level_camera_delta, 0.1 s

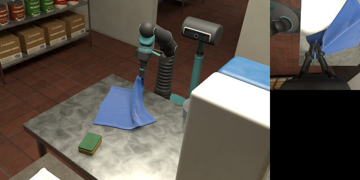R 66 745 1247, -6 99 -12, -41 -14 -90, 4. Camera 1769, 2 56 83, 100 -4 0

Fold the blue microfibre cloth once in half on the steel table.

R476500517501492503496
